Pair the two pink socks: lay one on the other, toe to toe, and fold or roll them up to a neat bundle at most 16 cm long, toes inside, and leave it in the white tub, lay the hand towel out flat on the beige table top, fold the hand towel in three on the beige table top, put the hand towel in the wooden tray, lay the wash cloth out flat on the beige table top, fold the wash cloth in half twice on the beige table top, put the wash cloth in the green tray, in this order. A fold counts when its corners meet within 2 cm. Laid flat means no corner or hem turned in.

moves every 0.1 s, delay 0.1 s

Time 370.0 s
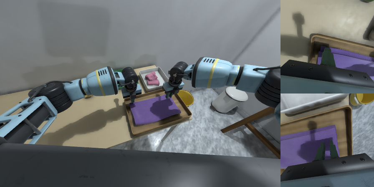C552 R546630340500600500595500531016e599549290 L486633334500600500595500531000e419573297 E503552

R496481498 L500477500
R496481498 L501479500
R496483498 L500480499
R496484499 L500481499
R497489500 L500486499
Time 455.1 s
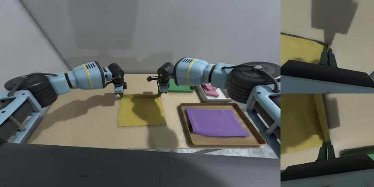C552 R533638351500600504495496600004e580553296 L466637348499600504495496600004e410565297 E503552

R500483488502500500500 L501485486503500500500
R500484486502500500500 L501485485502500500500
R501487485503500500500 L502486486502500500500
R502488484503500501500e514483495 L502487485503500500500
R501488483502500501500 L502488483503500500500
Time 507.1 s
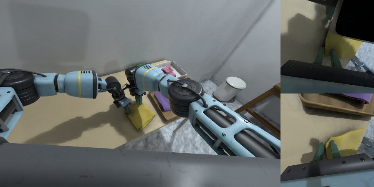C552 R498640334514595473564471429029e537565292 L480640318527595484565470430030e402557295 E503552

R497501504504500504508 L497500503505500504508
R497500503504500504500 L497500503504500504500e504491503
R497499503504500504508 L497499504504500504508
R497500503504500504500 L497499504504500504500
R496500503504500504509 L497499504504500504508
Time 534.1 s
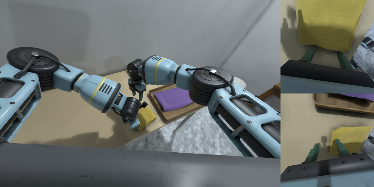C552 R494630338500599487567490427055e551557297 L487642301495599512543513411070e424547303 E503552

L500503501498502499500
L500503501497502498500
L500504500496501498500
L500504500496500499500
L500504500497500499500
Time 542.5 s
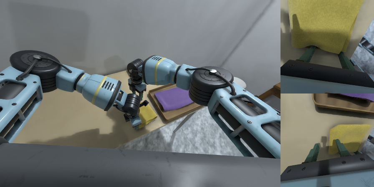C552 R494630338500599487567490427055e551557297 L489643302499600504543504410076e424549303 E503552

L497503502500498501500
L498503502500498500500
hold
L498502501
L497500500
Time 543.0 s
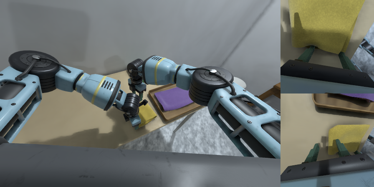C552 R494630338500599487567490427055e551557297 L489643302499600504545504411080e423549303 E503552

L497498499501500501500e501494500
L496496497501499501500
L495493495501499501500
L496490493
L499488491499499500504
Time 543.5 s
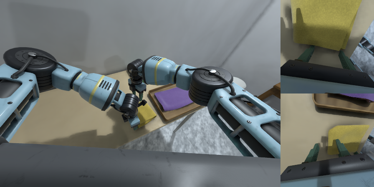C552 R494630338500599486567490427055e551557297 L487640300497600505545506411080e422546303 E503552

L504488486498499499500
L508489483
L511491483498499499500
L513493485
L511495488499499500500
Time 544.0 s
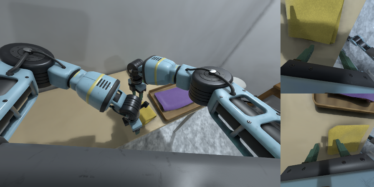C552 R494630338500599487567490427055e551557297 L491635293499600502547502412084e423544303 E503552

L507497492500498500500
L503499496
hold
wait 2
R500499500 L500500501500499500500
R500497500501499500500 L501500502500497500500
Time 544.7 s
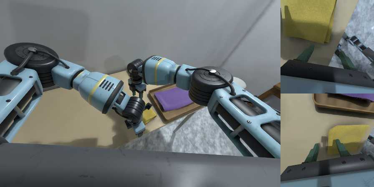C552 R494630338500599487567490427055e551557297 L493634290499600502549502413084e426544303 E503552

R500496500502499500500 L501500503499495500500
R501495500502499500500 L501500504499494500500
R501494501502498500500 L501500505500493500495
R502492501502497500500 L502500507500492500500
R502491500503497500500 L503501508500491500500
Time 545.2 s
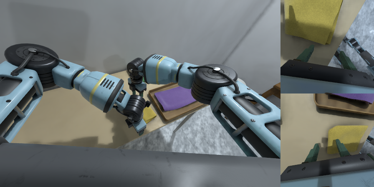C552 R495628338501599489569492428055e553555297 L494634292499600501557502418084e426545303 E503552

R504490500503497501500 L504501508500489500500
R505490501503497501500 L504500509500488499494
R506488503504496500500 L503500510500488499500
R507488503504496500500 L503501510500487500496
R508487503503495500500 L504500511500486500500e503500501
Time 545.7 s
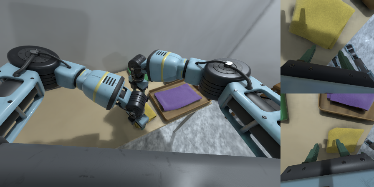C552 R497621339500600497574497433055e560550298 L496634297499600501574501433069e427547303 E503552

R508488502502494501500 L504500511500486500496
R509488502502494500500 L503500511500487500500
R511487502501494500500 L503500511500487499496
R514488499500493500500 L503500510500487499500
R517488497500492500500 L502500509500487500495
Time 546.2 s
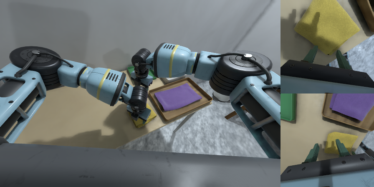C552 R502615340500600500580500440055e565546298 L497634302500600501588501452061e427547303 E503552

R520489496500492499500 L503500508500489500500
R523490494500492499500 L503500507500490500496
R527490491500491500500 L503500506500491500500
R531489487500490500500 L503500505500493499495
R534489485500490500500 L503500503500495499500
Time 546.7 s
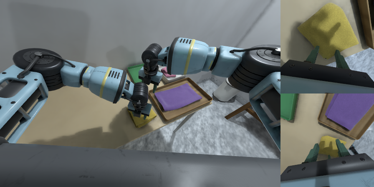C552 R513609337500600501589500454055e578541296 L499634307500600500596500471052e428548303 E503552

R535489484500490499500 L502500503500496500500
R538492482499490499500
R541494481499490500500e540492481 L500501501500499500500
R544494479499490500500 L500502500
R544493477500490500500 L500503500
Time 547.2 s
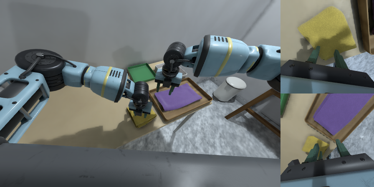C552 R534604328501600501596500472055e600538289 L500634308500600500597500478047e429549303 E503552

R543493477499490500500 L499505499
R542491479499490500500 L499505500
R541492479499490500500 L500506500
R540494479500490500500 L500507500
R538495479500491500500 L500507500
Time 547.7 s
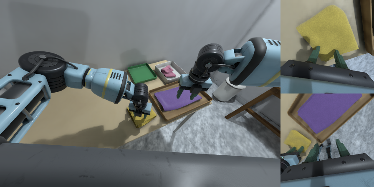C552 R560599315500600501600500493055e625537269 L500637308500600500597500478047e429551303 E503552

R537496478499492499500e527500465 L500506501
R535496480499493499500 L500505500
R531496483499493500500 L500504500
R528497486499494500500 L501504500
R525499488500495500500 L501505500
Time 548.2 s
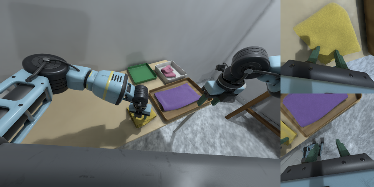C552 R577597305500600501600500506055e635538254 L499639308500600500597500478047e429552303 E503552

R521500491500496500500 L500505500
R516500493500497500500 L500504500
R511501495499498500500 L500504500
R507501497 L500504499
R503500499500499500500
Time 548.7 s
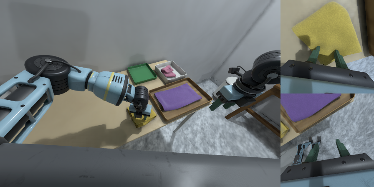C552 R587597300500600500599500514055e640540244 L500641308500600500597500478047e430553303 E503552

hold
hold
hold
hold
R500500501
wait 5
L500504498499499500500
L500504495499497500500e502499500
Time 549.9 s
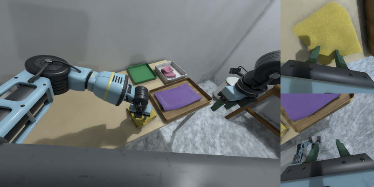C552 R588597300500600500599500514055e641540243 L500641308500600500598500478047e430553303 E503552

L500504492500496500500
L499504490500496500500
L499503489499496500500
R500500501 L499503488499495500500
L499503488499495500500
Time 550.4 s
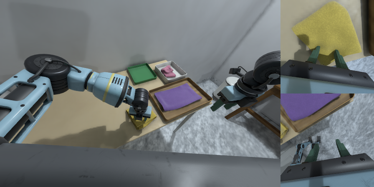C552 R588597300500600500599500514055e641540243 L500641304501600501599500485047e430552303 E503552

L498503487499495500500
L498503487499494501500
L498504486499494501500
L499504486499495500500
L499504487500494500500
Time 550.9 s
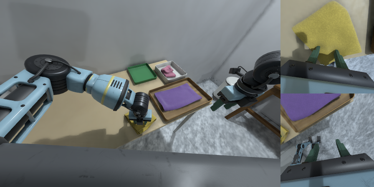C552 R588597300500600500599500514055e641540243 L499641298500600500600500495047e430553303 E503552

L499504487500494500500
L499504487499495500500
L499504487499495500500
L499504488499495500500
L499504489499495501500
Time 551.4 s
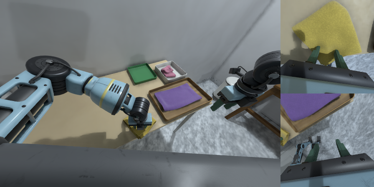C552 R588597300500600500599500514055e641540243 L499641292501600501600499505047e430554303 E503552

L499504490499495501500
L500504491499496500500
L500504491499497500500
hold
hold
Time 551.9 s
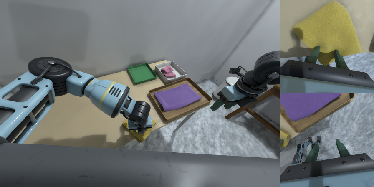C552 R588597300500600500599500514055e641540243 L500641289500600501599500512047e431554303 E503552

L499504498
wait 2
L500504496
L500503493
L500503492
L501504492
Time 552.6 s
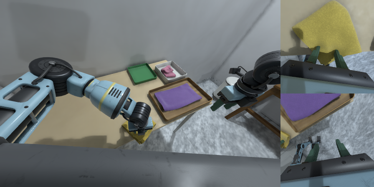C552 R588597300500600500599500514055e641540243 L500641287500600501599500513047e431555303 E503552

hold
hold
L499501498
L499497498
L499492499499499500500
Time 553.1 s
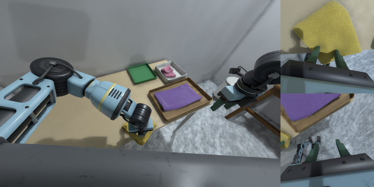C552 R588597300500600500599500514055e641540243 L500640286500600500599500513047e431555303 E503552

L499486500500497500511
L499482500500494500500
L500481501500490500515e497486501
L500480501500487500500
L500481499500485500504
